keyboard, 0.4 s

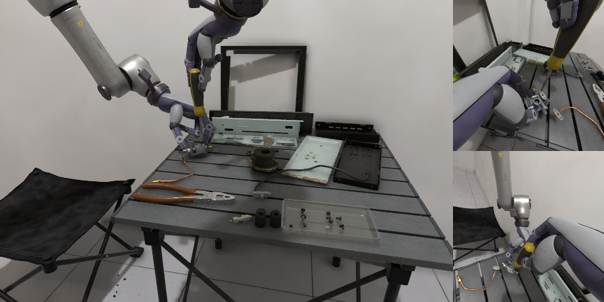R -62 135 670, -17 99 1, -45 -9 89, 14, tips 14 36 136, 24 70 138, 6 64 137, -11 28 71. L -82 296 710, 19 78 -60, -95 -1 -31, 30, tips 17 -29 136, 24 -73 137, 5 -79 137, -11 -28 70. Camera 320, 0 40 91, 100 1 0

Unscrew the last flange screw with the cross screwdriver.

R> d1 r11 w1 i1 e12 j2 x14 L> x15 thumb 0 -1 -1 middle 0 1 0
